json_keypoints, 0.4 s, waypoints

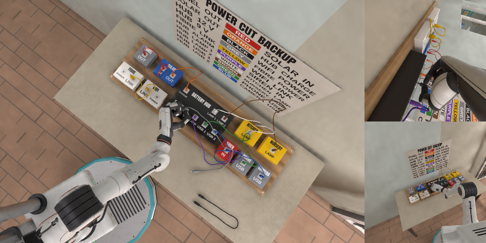R 730 194 104, 93 3 -36, -3 100 1, 0, tips 24 52 154, 27 78 157, 9 63 92, -14 60 81, -31 59 74. Base. Camera 592 -3 1277, 7 13 -99, 86 -51 0
{"arm": {"points": [618.2, 190.0, 147.6, 730.2, 184.1, 103.7, 729.6, 204.1, 103.9], "thumb": [24.4, 51.9, 154.4], "index": [26.5, 77.5, 156.7], "middle": [9.4, 62.6, 92.1], "ring": [-14.5, 60.2, 81.4], "little": [-31.2, 58.8, 73.9]}, "base": [0.0, 0.0, 0.000]}

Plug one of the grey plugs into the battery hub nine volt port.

{"arm": {"points": [617.8, 189.4, 145.2, 729.8, 183.2, 101.3, 729.1, 203.8, 101.5], "thumb": [24.6, 55.6, 152.7], "index": [27.1, 74.0, 155.0], "middle": [9.4, 63.2, 91.7], "ring": [-14.7, 60.6, 80.9], "little": [-30.5, 58.8, 73.6]}, "base": [-0.2, -0.1, 0.000]}
